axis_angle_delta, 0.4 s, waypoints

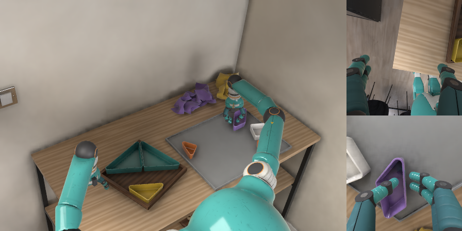R 494 -634 45, -11 -8 -99, 80 58 -14, 20, tips 0 -19 145, 12 18 146, -12 18 147. L 468 274 210, 0 0 -100, 0 -100 0, 126, tips 0 75 145, 12 -74 147, -12 -74 147. Base. Camera -380 828 1469, 50 -57 -65, -71 -70 7

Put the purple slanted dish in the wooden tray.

right position: -0.1 -0.1 -0.5; rotation: -0.70 -0.48 0.54 0.2; gripper: 1.7; thumb: 0.0 0.3 0.0; index: 0.0 -0.3 0.0; middle: 0.0 -0.4 0.0
left position: 0.0 0.0 0.0
base: 0.0 0.0 0.0
